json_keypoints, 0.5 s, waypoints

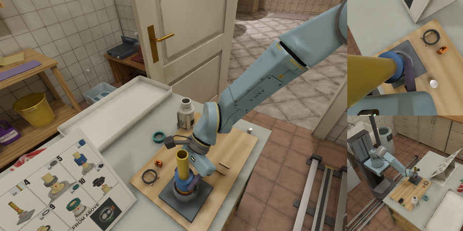R 605 97 116, 24 62 -75, 94 -34 2, 54. Camera 411 306 603, 50 -54 -68, -79 -61 -9
{"arm": {"points": [575.7, 22.3, 206.1, 570.0, 109.1, 115.6, 639.1, 83.9, 117.0]}}

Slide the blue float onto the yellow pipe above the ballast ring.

{"arm": {"points": [576.3, 21.4, 207.1, 564.0, 110.6, 116.4, 646.3, 80.6, 118.1]}}
